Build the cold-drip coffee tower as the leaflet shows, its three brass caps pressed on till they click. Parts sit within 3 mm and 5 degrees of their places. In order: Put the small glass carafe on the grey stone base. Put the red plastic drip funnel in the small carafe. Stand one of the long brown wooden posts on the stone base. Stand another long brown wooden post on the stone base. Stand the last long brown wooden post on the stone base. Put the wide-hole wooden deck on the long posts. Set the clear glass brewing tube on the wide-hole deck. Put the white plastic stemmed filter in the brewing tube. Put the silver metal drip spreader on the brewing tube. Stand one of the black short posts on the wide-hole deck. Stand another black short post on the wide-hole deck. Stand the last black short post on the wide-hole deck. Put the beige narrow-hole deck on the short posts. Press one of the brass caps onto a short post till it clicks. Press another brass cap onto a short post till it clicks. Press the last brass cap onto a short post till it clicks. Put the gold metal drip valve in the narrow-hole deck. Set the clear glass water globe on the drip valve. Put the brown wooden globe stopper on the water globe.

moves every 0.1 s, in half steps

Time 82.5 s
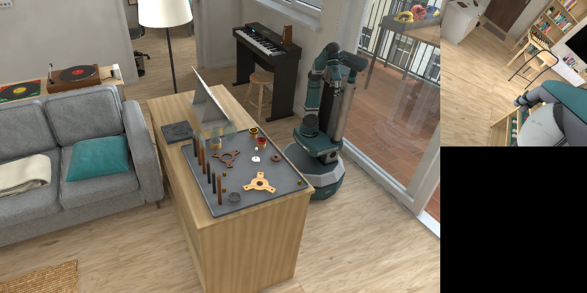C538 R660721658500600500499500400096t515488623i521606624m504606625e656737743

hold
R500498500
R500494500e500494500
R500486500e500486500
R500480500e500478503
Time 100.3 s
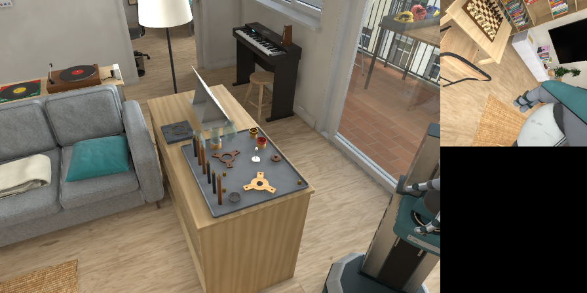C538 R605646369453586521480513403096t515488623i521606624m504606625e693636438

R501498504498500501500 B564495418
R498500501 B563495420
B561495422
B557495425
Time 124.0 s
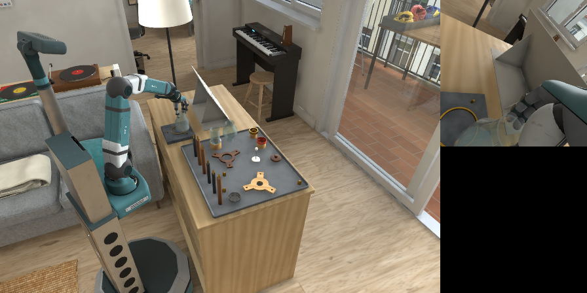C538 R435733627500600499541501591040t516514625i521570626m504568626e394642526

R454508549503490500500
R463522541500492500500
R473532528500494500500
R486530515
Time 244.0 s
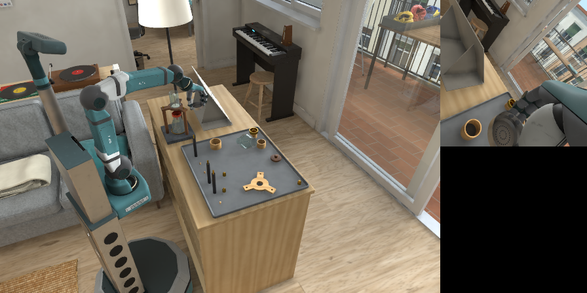C538 R463693581500600499572500569050t515513624i521579625m504578625e380636497

R442490592501476502500
R441490590501476502500
R439488591501478502500
R439488591503478500500
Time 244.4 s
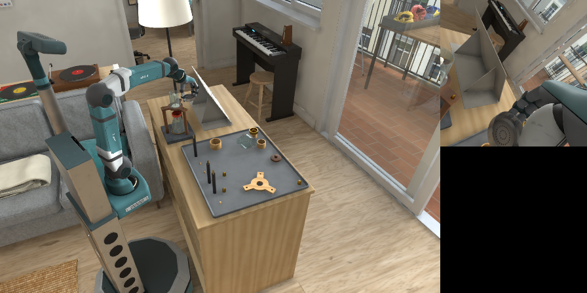C538 R452690598500600499560501580050t515513624i521579625m504578625e384636502

R438490590503478500500
R437490588500478500500
R439488587501480502500
R440488588501482502500
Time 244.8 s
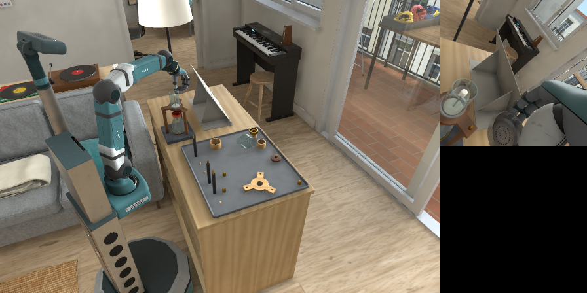C538 R441687615500600499547500588050t515513624i521579625m504578625e388637511

R440490588501482502500
R444498583503482500500
R449514574503486500500
R463530555503490500500
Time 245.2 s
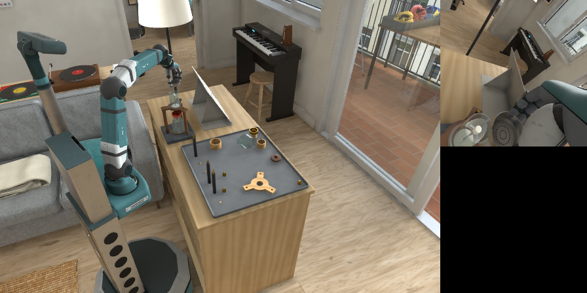C538 R430687632500600500536500593050t515513624i521579625m504578625e390640521

R477544530500494500500
R489546512
R494538502
R497524500
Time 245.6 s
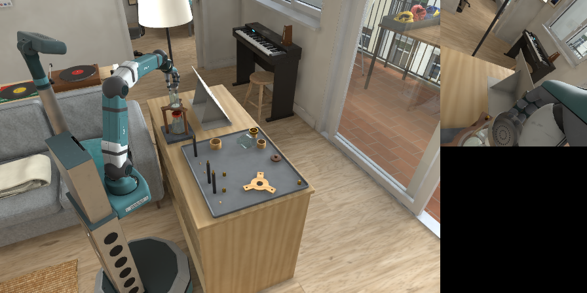C538 R427696636500600499534500594050t515513624i521579625m504578625e390641524

hold
hold
hold
R498504501
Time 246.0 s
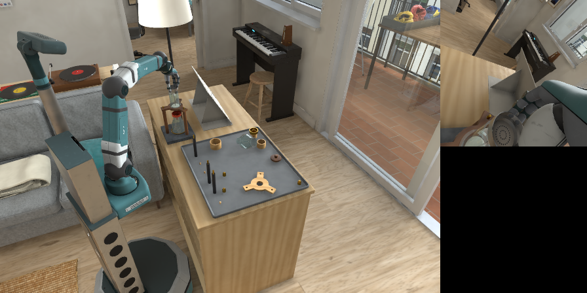C538 R427697636500600500534500594050t515513624i521579625m504578625e390641524

R498510501
R498512501
R498510501
R498506501500500500500
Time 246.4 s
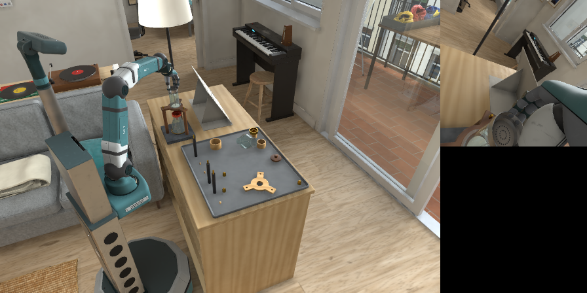C538 R427699636500600500534500594050t515513624i521579625m504578625e390641525

hold
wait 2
R502502499
R502504499
R502508499
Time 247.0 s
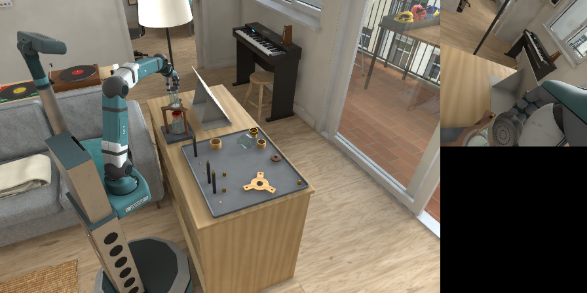C538 R427700636500600500534500594050t515513624i521579625m504578625e390641525

R499510498
R500510500
R500508500
hold
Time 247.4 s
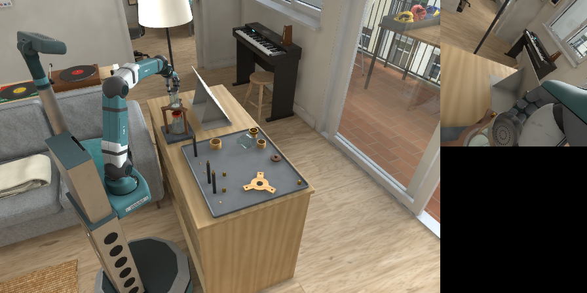C538 R427702636500600500534500594050t515513624i521579625m504578625e390641525

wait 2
R500500500t500507500i499496500m501497500
Rt500501500i500499500m500499500
Rt500498500i500502500m500502500
Rt500496500i500504500m500504500
Rt500490500i500511500m500512500
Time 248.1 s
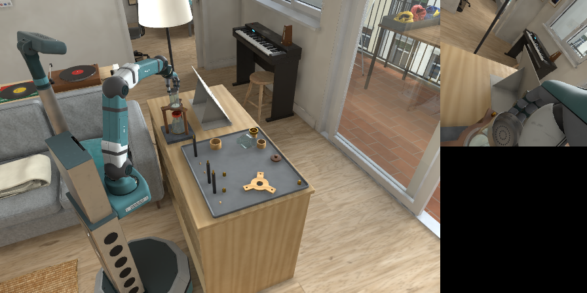C538 R427702636500600500534500594055t515511624i521581625m504580626e390641525

Rt500488500i500513500m500514500
Rt500492500i500509500m500510500
Ri500503500
hold
Rt500501500
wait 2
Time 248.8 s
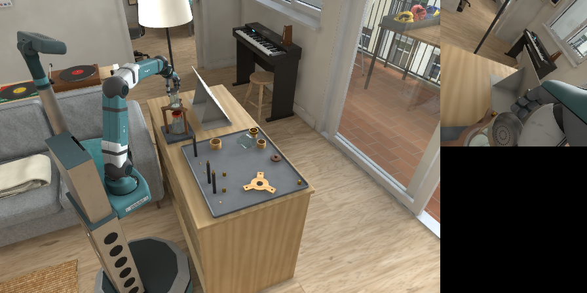C538 R427702636500600500534500594076t515501625i521592626m504593626e390641525

R500496500
R500484500e500484500
R500468500e500466500
R500452500e499454498
